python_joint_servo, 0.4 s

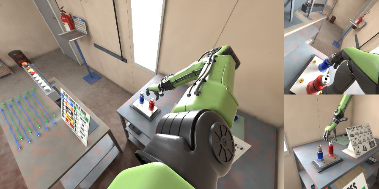R joints -53 90 90 -1 93, 360 -527 1037, -1 1 -100, 100 -5 -1, 61, tips 15 9 124, 24 85 125, 6 85 125, -10 40 66. Torso joints 941. Base. Head -52 50. Camera 97 -61 1692, 40 -51 -77, -79 -61 0
arm.servo_j([-0.932, 1.569, 1.573, -0.026, 1.619])
arm.gripper.move(0.061)
arm.move_thumb(0.015, 0.009, 0.124)
arm.move_index(0.024, 0.085, 0.125)
arm.move_middle(0.006, 0.085, 0.125)
arm.move_ring(-0.010, 0.040, 0.066)
torso.move(0.941)
base.move(0.000, 0.000, 0.000)
head.move(-0.909, 0.873)

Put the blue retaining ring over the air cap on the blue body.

arm.servo_j([-0.932, 1.573, 1.559, -0.017, 1.630])
arm.gripper.move(0.062)
arm.move_thumb(0.015, 0.008, 0.124)
arm.move_index(0.024, 0.086, 0.125)
arm.move_middle(0.006, 0.086, 0.125)
arm.move_ring(-0.010, 0.040, 0.065)
torso.move(0.940)
